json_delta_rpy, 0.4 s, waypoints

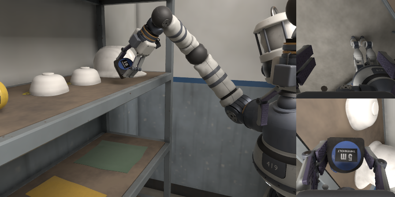R 482 -359 1221, 39 -57 -72, 21 -71 67, 71. L 339 220 1134, 0 0 -100, 0 -100 0, 120. Camera 749 501 1309, -38 -90 -23, -92 39 0

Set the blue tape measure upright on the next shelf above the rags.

{"right": {"position": {"x": 7.1, "y": 1.3, "z": 0.0}, "rotation": {"roll": -6.7, "pitch": 12.1, "yaw": 11.5}, "grip": 0.51}, "left": {"position": {"x": -0.1, "y": 0.2, "z": 0.0}}}
